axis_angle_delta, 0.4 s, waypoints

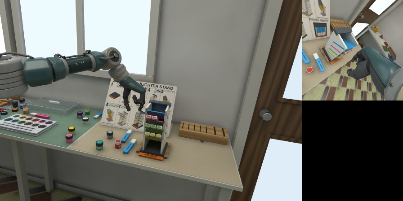R 286 -748 252, -5 -3 -100, 48 -88 0, 18, tips 15 24 124, 15 70 126, 6 44 74, -10 41 66, -22 39 60. Base. Camera -439 -967 542, 93 19 -32, 23 -97 8

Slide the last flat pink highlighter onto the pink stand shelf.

position: 2.6 9.4 -1.7; rotation: 0.04 0.05 1.00 30.2; gripper: 1.8; thumb: 0.0 0.0 0.0; index: 0.0 0.0 0.0; middle: 0.0 0.0 0.1; ring: 0.0 0.0 0.0; little: 0.0 0.0 0.0
base: 0.0 0.0 0.0
